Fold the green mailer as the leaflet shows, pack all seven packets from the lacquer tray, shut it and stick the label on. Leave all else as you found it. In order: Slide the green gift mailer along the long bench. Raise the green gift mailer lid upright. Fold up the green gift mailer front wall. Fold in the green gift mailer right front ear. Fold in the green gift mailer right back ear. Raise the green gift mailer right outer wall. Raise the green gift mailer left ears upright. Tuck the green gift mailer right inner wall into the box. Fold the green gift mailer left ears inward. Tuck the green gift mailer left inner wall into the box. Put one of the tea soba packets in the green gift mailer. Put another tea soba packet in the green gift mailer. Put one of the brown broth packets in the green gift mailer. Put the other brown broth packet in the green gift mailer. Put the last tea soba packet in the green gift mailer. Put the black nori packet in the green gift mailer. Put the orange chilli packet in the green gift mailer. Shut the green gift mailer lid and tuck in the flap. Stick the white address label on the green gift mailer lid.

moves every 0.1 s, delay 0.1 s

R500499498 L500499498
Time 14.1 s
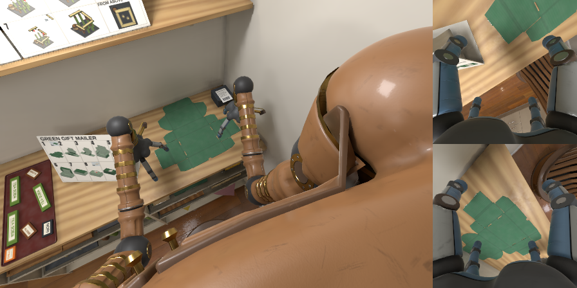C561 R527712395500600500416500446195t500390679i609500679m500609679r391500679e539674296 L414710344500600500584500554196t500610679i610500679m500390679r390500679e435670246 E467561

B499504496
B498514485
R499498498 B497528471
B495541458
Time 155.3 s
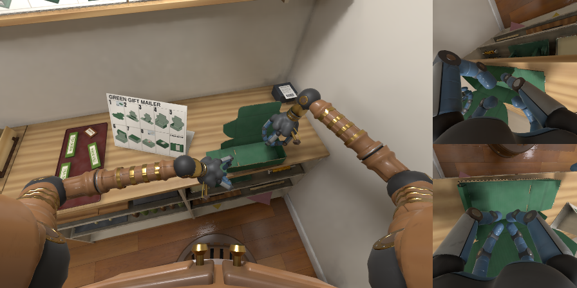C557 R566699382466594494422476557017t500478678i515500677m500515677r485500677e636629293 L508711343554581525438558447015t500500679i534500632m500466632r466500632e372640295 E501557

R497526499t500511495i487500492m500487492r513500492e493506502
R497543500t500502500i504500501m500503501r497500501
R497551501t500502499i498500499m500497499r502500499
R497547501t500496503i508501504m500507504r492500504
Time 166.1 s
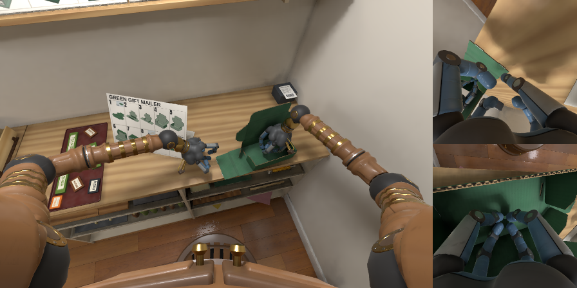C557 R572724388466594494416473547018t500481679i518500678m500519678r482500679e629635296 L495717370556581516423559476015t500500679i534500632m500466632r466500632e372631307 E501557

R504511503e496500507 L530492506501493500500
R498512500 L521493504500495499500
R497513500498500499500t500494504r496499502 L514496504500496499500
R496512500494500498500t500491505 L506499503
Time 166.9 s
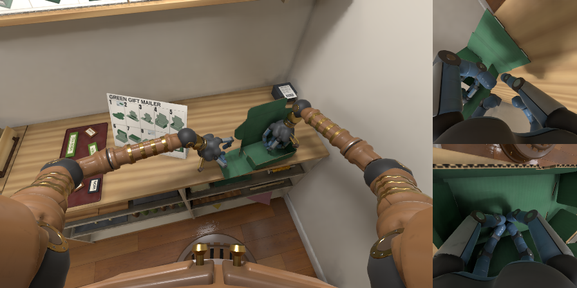C557 R574726392470594484414480546011t500488675i518500678m500519678r487502675e623630309 L508714374555581522426559469015t500500679i534500632m500466632r466500632e380637309 E501557

R497511497t500483508r488495506
Rt500483509r487495507
Rt500482509r486495507
Rt500481510r485495508 L504500504
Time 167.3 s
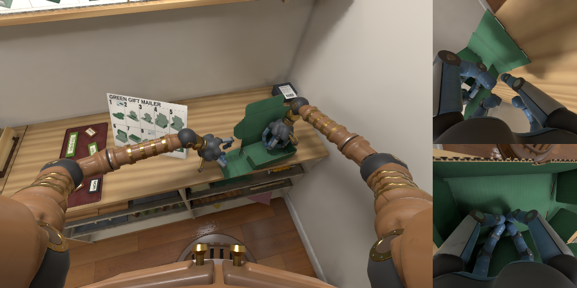C557 R574726392470594482414482547012t500487675i518500678m500519678r486501676e623630309 L508714374555581522426559469015t500500679i534500632m500466632r466500632e380637309 E501557

Rt500479510r484495508 L515503513500500499500
Rr483495508 L526505519
Rt500478509r482495508 L531504520500501499500
Rt500477509r481496508 L530502516500500498500
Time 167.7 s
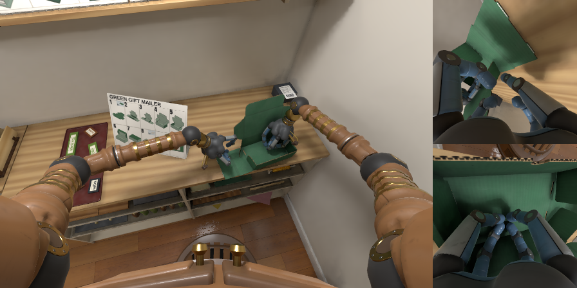C557 R574726393470594482414482547013t500486677i518500678m500519678r486500677e623630309 L514715379556580522426560469015t500500679i534500632m500466632r466500632e386638314 E501557

Rt500476510r480496509 L525500510500498498500e521503510
Rt500475510r478496509 L522499503502494495500e514509499
Rr477497509 L523499494505487490500e507524478
Rt500475510r476497509 L526500487507483487500e510538461
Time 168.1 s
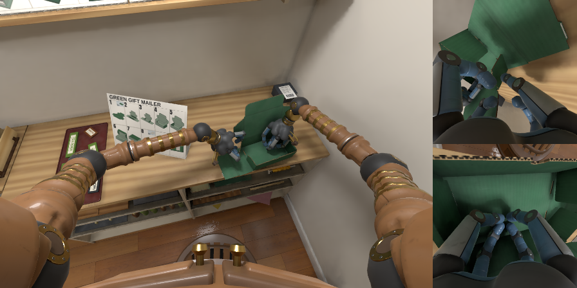C557 R574726392470594482414481547014t500485677i518500678m500519678r486499677e623630309 L526716384558578524430563466015t500500679i534500632m500466632r466500632e395640318 E501557

Rt500474510r475497509 L527499491509482491500e521541459
L525498496510484497500e529535466
Rr474498510 L515499500507490499500e521521479
Rr474499510 L506499500e508509491
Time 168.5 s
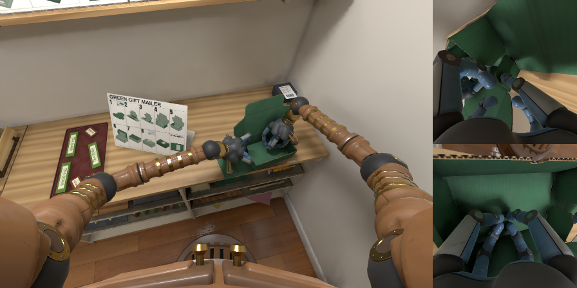C557 R574726393470594483414481547015t500484677i518500678m500519678r485498677e623630309 L537715381558566548448575460015t500500679i534500632m500466632r466500632e405656302 E501557

Rt500474510r473499510 Le502503497
Rr472499510
Rr471500511 L502500501501499500500
Rr470500511 L511501507504495499500
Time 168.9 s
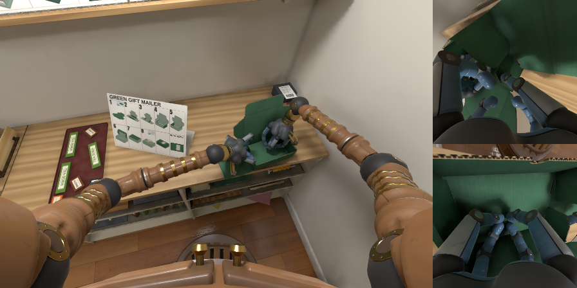C557 R574726393470594483414481547015t500484677i518500678m500519678r485498677e623630309 L538715382557565550449576460015t500500679i534500632m500466632r466500632e405657301 E501557

Rt500473510 L519501514506492498500
Rr469501511 L518502518503493494500
Rr468501511 L513503520499495490500
Rr467501511 L507503520499498491500r500498500
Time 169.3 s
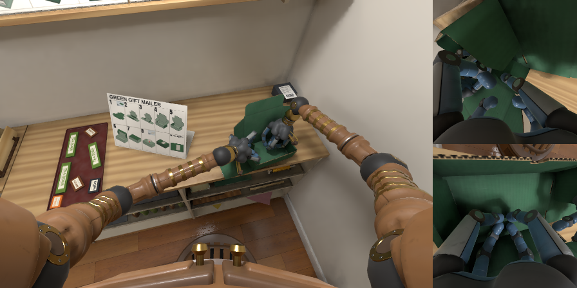C557 R574726393470594483414481547016t500483677i518500678m500519678r484498677e623630310 L544715388556559558458581458015t500500679i534500632m500466632r466502631e416663296 E501557

Rt500474510r468502511 L504502516501501495500r500497501
Rr467502511 L501500510501502498500
Rt500475510 L500497502r499496501
L500490485499503503500e490494507
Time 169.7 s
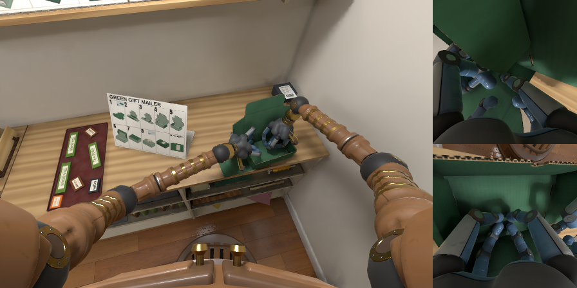C557 R574726393470594483414481547017t500482678i518500678m500519678r483499678e623630309 L546717393560555558464583458015t500500679i534500632m500466632r467502631e417663297 E501557

Rr466502512 L498480470497505506500r499495501e480490510
L484467463494509507500
Rt500476510r466503512 L469461461492512507500r501494499
Rt500477509r465503511 L459477466494512508500
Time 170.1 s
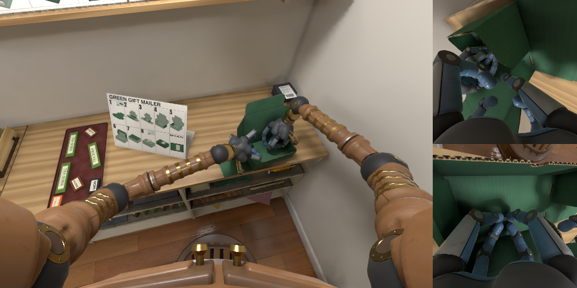C557 R574725393470594483414482547017t500482678i518500678m500519678r483499678e623630309 L542709382561561551457579457015t500500679i534500632m500466632r464501634e407659299 E501557

L456499474497511508500r501500499
L457510480498510508500r501503499
Rt500478508r464503511 L457515482499510508500e460465512
L455521480498512509500r500502500
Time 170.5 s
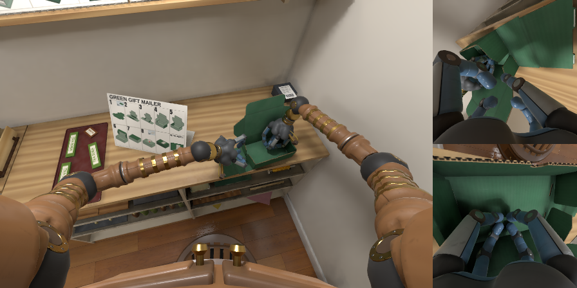C557 R574725393471594483413482547017t500482679i518500678m500519678r483499678e623630310 L525705370561569539443572461015t500500679i534500632m500466632r466498632e387646304 E501557

L452527478496513510500
Rr463503511 L454528480494512510500
Rt500479508 L460526485494511509500
Rt500479508 L476517491496507506500
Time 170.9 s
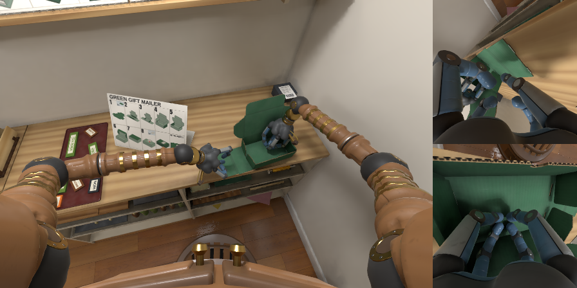C557 R574725393471594483413482547017t500482679i518500678m500519678r483499678e624630310 L503717360556579525427561470015t500500679i534500632m500466632r466500632e371626311 E501557

Rt500480507
Rr462504511
hold
Rt500481507
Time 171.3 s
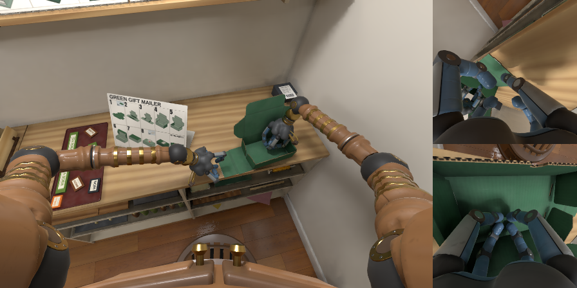C557 R574725393471594483413482547018t500481679i518500678m500519678r483500678e624630309 L499720359554581521424558471015t500500679i534500632m500466632r466500632e370623313 E501557

Rt500482507r461504511
hold
L501501500
Rt500483507
Rt500483506r460504510
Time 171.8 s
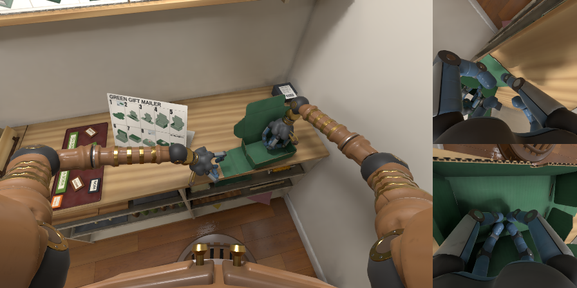C557 R574725393471594483414482547018t500481679i518500678m500519678r483500678e624630309 L499720359554582521424558471015t500500679i534500632m500466632r466500632e370623313 E501557

Rt500484506
Rr460504511
Rt500484507 L501504503500501500500
Rr460503512 L501512509500503500500
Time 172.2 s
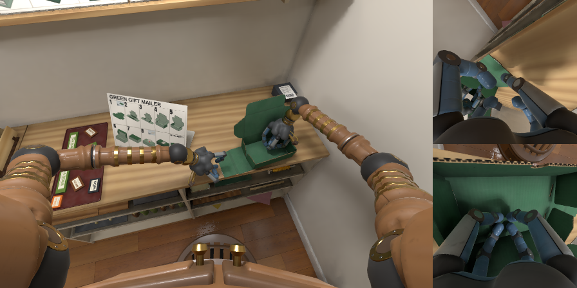C557 R574725393471594483413482547017t500482678i518500678m500519678r482500678e624630309 L499720359554582521424558471015t500500679i534500632m500466632r466500632e370623313 E501557

Rr459503512 L501516511
Rt500485507 L501514508500501500500
L503511503
Rr460503512 L504509501
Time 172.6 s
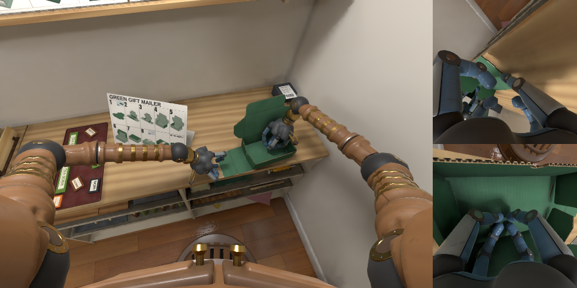C557 R574725393471594483413482547017t500482678i518500678m500519678r482501678e624630309 L499727362555582519423558474015t500500679i534500632m500466632r466500632e374623317 E501557

Rr460502512 L505506501
R498515496498500501500 L507503502t500502501
Rt500485507 L508502503t500504502
Rr461502512 L507501503
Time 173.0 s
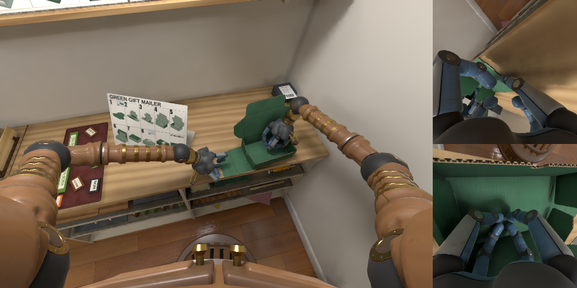C557 R574725393471594482413482547017t500482678i518500678m500519678r482501678e623630310 L501729363555582519423558474012t500497677i534500632m500466632r466500632e376624318 E501557

L507501503t500505503
Rt500486506 Lt500505503
Rt500486506
Rr462502511
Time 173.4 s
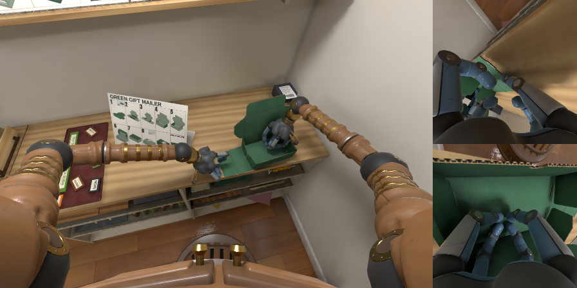C557 R575725393471594482413482547017t500482678i518500678m500519678r482500678e624630310 L502728364554582519423558474014t500499678i534500632m500466632r466500632e377624319 E501557

Rt500487506 Lt500505502
hold
Lt500505503
Rr463501512 L505502502t500504503
L505499502t500505503
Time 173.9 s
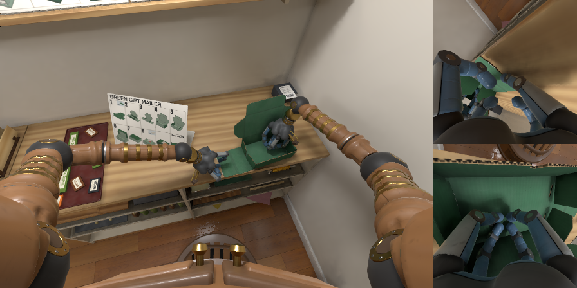C557 R575725393471594482413482547017t500482678i518500678m500519678r482501678e624630310 L502728364554582519423558474014t500499678i534500632m500466632r466500632e377624319 E501557

Rt500487506 L505498502t500506503
Rr463501511 L504496502t500506502
Rt500488505 L503496502t500503501
Lt500500499
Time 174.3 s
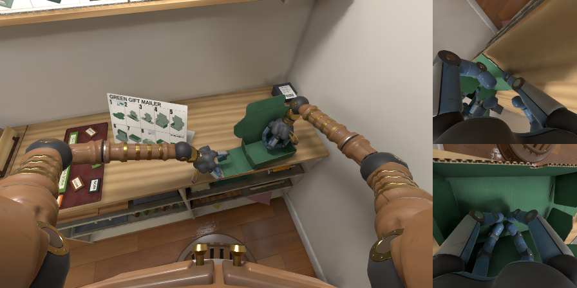C557 R574725393471594482413482547017t500482679i518500678m500519678r482501678e623630310 L503726364554582519423558474020t500505681i534500632m500466632r466500632e376623319 E501557

Rr463500511 Lt500499499
hold
Lt500499500
L502499500t500498499
L504496500t500497499
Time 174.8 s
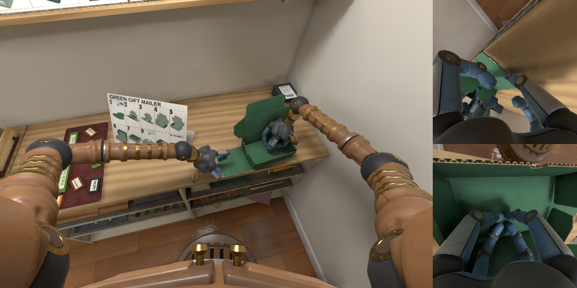C557 R574725393471594482413482547017t500482679i518500678m500519678r482501678e624630310 L503726364554582519423558474022t500507682i534500632m500466632r466500632e376623319 E501557

L505493500t500495498
Rt500489505 L504492500
L504493500t500491496
Rr463500511 Lt500489494
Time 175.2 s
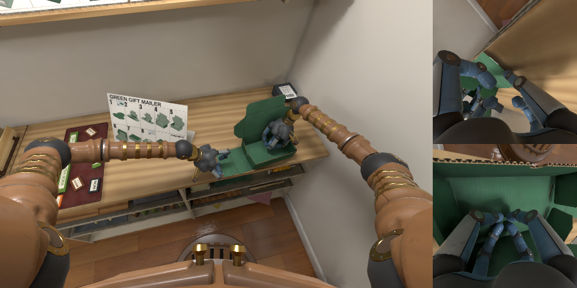C557 R575725393471594482413482547017t500482679i518500678m500519678r482500678e624630310 L503723364554582519423557474022t500507682i534500632m500466632r466500632e376623320 E501557

Lt500488494
Rr463499511 Lt500488493
Lt500488493
Rt500490504 Lt500488493
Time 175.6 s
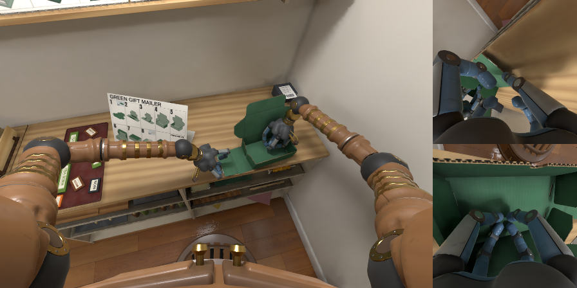C557 R575725393471594482414482547017t500482679i518500678m500519678r482500678e624630310 L503722364554582519422557473017t500502680i534500632m500466632r466500632e376622320 E501557

L505500501
hold
L506500501
L507497501t500493496
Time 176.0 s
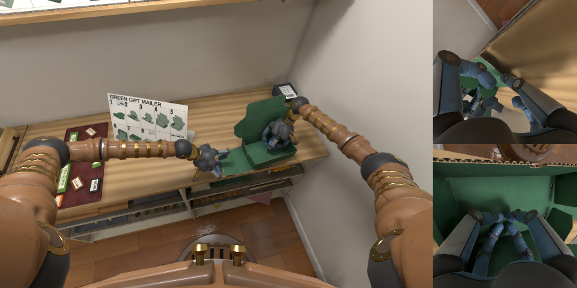C557 R575725393471594483414482547018t500481678i518500678m500519678r482500678e624630310 L503722364554582519422557473013t500498678i534500632m500466632r466500632e376622320 E501557

Rt500491504 L508494502e504496506
L509493502t500495497e504496507
L509495502e504498505
L508498502t500497498e504501503
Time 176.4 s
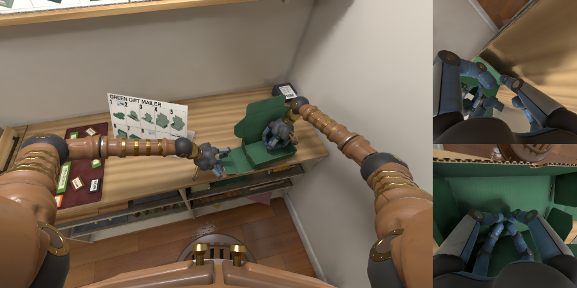C557 R575725393471594483414482547018t500481678i518500678m500519678r482500678e624630310 L504719364554582519422557473010t500495676i534500632m500466632r466500632e376620322 E501557

Lt500498499e504502502
Rt500492504 Lt500500499
Lt500501500
L506502501t500502501
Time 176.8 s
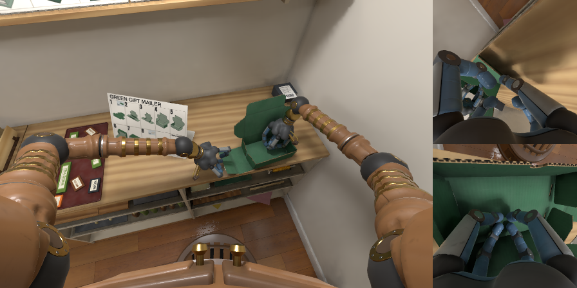C557 R575725393471594483414482547018t500481678i518500678m500519678r482500678e624630310 L504718365554582519423558474010t500495676i534500632m500466632r466500632e376620322 E501557

L507498501t500501501
L508495502t500501501
L509493502t500501501
L510494502t500501501
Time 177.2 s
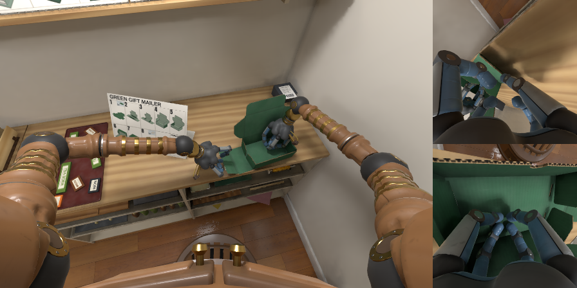C557 R575725393471594482414482547017t500482678i518500678m500519678r482500678e624630310 L505716365554582519423558473014t500499678i534500632m500466632r466500632e376619322 E501557

L508497501
Rr464499511
Rt500492504 Lt500501500
hold
